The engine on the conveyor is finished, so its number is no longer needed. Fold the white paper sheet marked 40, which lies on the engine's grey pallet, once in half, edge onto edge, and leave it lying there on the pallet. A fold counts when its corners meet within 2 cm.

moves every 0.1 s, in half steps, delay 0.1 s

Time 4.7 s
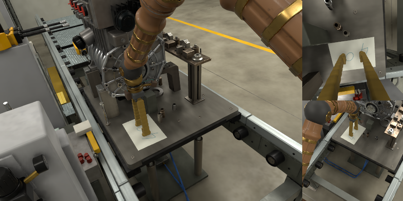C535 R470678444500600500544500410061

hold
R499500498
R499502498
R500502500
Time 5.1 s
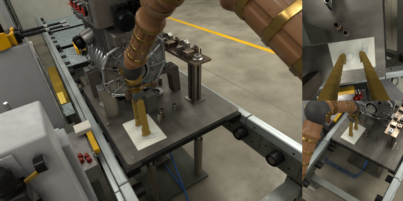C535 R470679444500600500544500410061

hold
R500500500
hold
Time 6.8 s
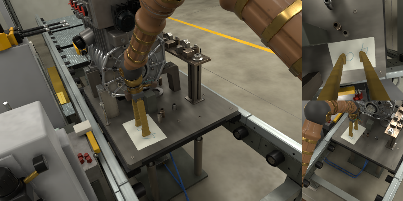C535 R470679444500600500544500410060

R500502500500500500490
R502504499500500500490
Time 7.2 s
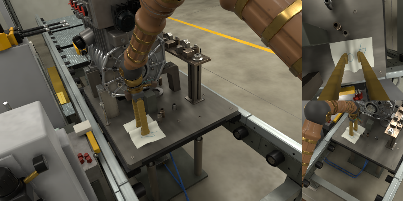C535 R470679444500600500544500410041

R500502500500500500497
hold
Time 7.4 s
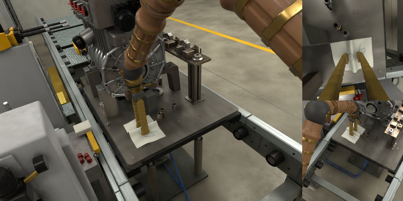C535 R470679444500600500544500410037

hold
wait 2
R500498500500500500490
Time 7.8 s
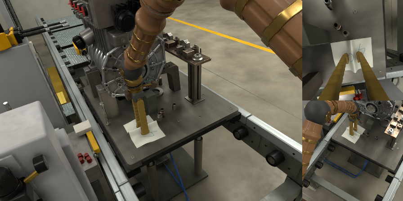C535 R470679444500600500544500410036

R500494500500500500490
R500492500500500500490
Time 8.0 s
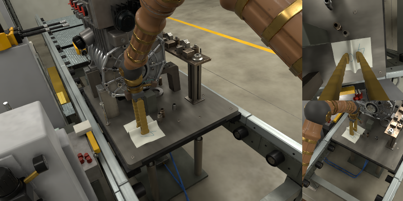C535 R470678444500600500544500410028

R500490500500500500490
R500490500500500500490
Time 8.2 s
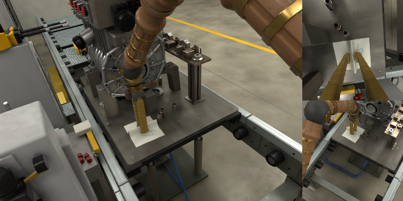C535 R470678444500600500544500410020

R500488500500500500492
R500490500500500500494
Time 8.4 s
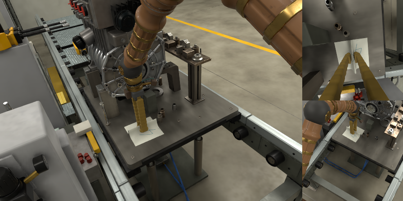C535 R470676444500600500544500410010

R500490500
R500490500500500500495
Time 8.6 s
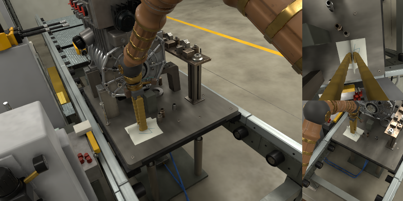C535 R470675444500600500544500410002

R500488500
R500486500501500502500
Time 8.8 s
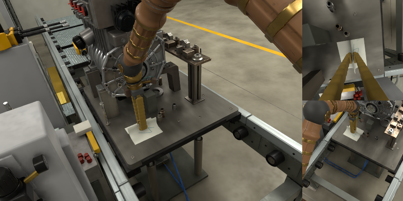C535 R470674444500600500544500410001

R498482501504500503500
R497474504509500504500
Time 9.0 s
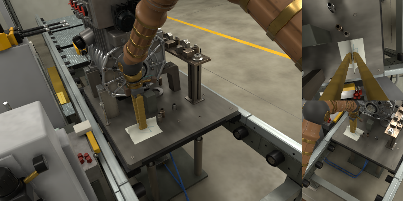C535 R470673444499600501544501410001

R498466505515500506500
R497460506518500508500
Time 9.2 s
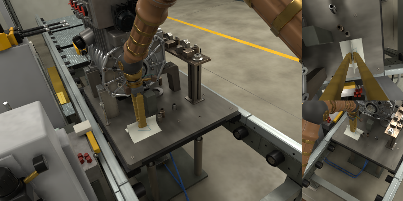C535 R469670445498600505544505410001

R497462506522500511500
R497470506522500511500
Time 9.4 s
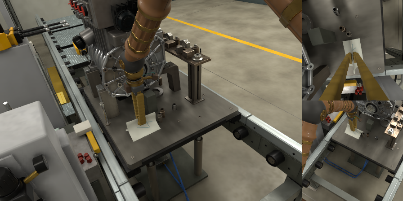C535 R469665446494599512543513411001

R497480506519500510500
R497486504516500507500
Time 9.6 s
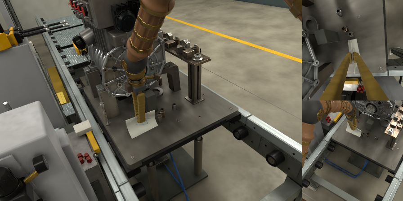C535 R469663446491598520543522412001

R499490503512500505500
R499494503506500503500
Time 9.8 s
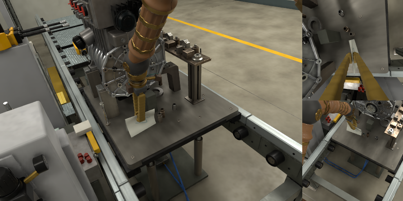C535 R468661447488596525542527413001

hold
hold
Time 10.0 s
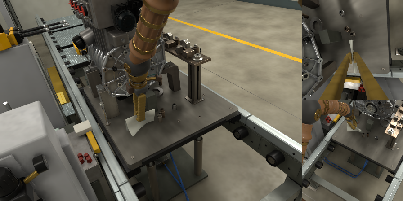C535 R468661447487596526542529414001

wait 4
R501498502
hold
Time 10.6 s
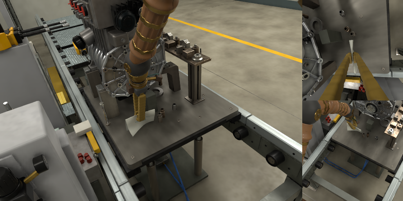C535 R468661447487596526542529414001

hold
hold
R501506497503500501500
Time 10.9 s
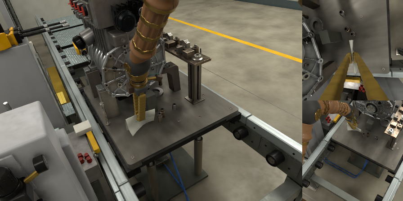C535 R468661447487596526542529414001

R501512493505500502500
R501518490506500503500
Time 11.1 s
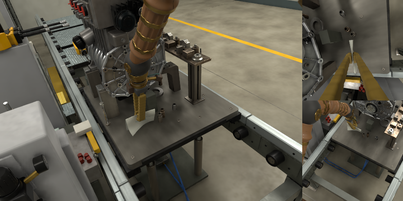C535 R468661447487595527542530414001

R505522488506500503500
R506524485
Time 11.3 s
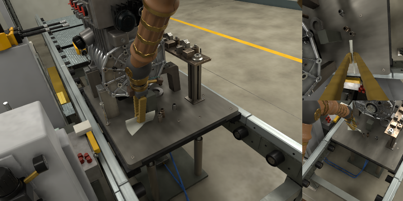C535 R469663446486595529541532415001

R505526481
R506526483497500499500
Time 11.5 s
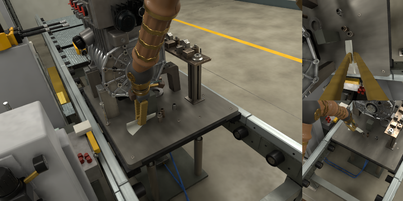C535 R469666445485594531541534415001

R507524484496500497512
R507520487494500497500
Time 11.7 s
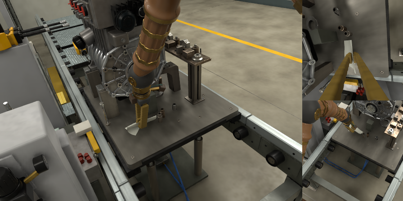C535 R470669443486594530541533415001

R505518488488500495527
R507518487484500493500
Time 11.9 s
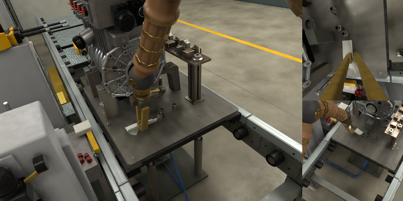C535 R470671441487595528541531415001

R506516485483500491540
R507512484482500492500
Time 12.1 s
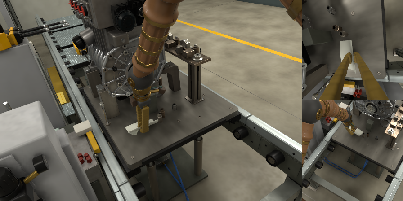C535 R471673440489597523542525413010

R507510484479500491536
R509508483481500490500
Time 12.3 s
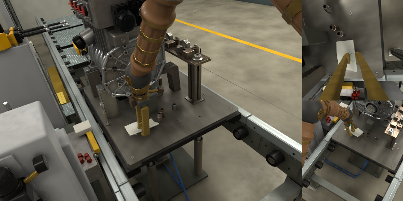C535 R472675438492598517543519412027

R507504484482500492500
R507500487484500493500
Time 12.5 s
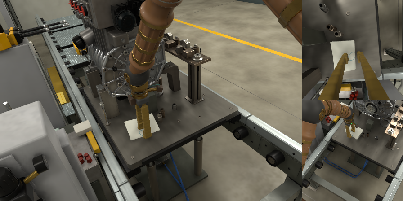C535 R473676436496599509543510410045

R505498488487500493500
R501498493491500496500
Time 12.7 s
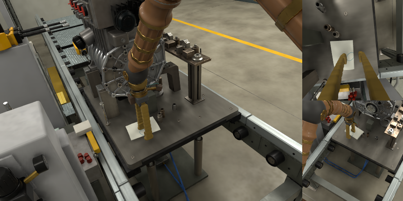C535 R473676435498600504543504410054

hold
hold
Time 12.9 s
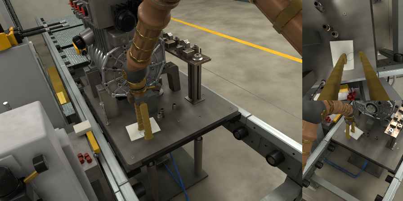C535 R474676434500600500544500410054

hold
R502488499500496500500
